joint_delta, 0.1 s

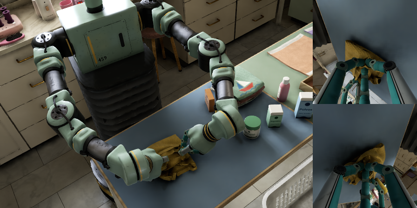R joints 83 10 -80 40 -111 127 33, 558 -42 866, -45 39 -80, -57 56 60, 0, tips 0 -10 144, 7 4 143, -4 5 142. L joints 87 13 -94 43 -95 120 39, 553 66 862, -46 -38 -80, 49 64 -59, 3, tips 0 10 144, 8 -4 144, -8 -5 144. Torso joints 277. Base. Camera 1124 -199 1704, -68 23 -70, 43 89 -12

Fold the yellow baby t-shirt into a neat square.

R499500500501500499501499t500505497i494497496m504495497 L500500500500500500500497t500495496i492505495m508505494 B500500500
